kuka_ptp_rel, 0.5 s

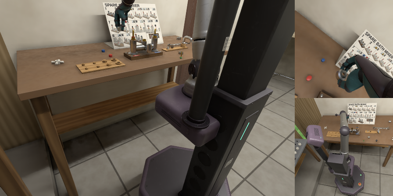R joints 17 19 34 83 -25 45 23, 617 82 992, 1 1 -100, 100 0 1, 29, tips 15 24 124, 24 68 125, 6 67 125, -10 43 56, -22 42 51. Torso joints 511. Base. Camera -298 524 1151, 69 -50 -53, -56 -83 5

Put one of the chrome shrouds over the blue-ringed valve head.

PTP_REL {A1 20.68, A2 -10.70, A3 -1.10, A4 6.71, A5 24.20, A6 1.61, A7 -30.11}
GRIP(13.9)
